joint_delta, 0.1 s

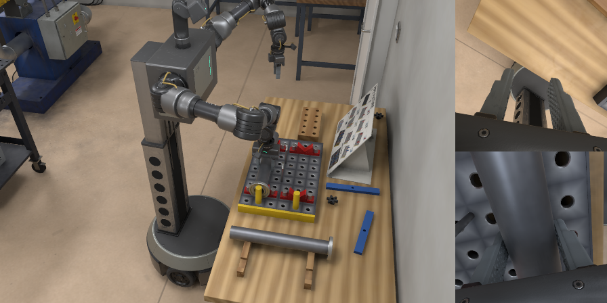R joints 94 21 -115 113 -66 -5 86, 451 -156 934, 0 0 -100, -100 -7 0, 51. L joints 127 61 -124 135 -77 11 5, 376 383 1083, 0 0 -100, 42 -91 0, 39. Torso joints 815. Base. Camera 767 -1583 2238, -25 73 -64, 95 30 -3

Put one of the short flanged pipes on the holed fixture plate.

R500496499500496498504520 B500500500
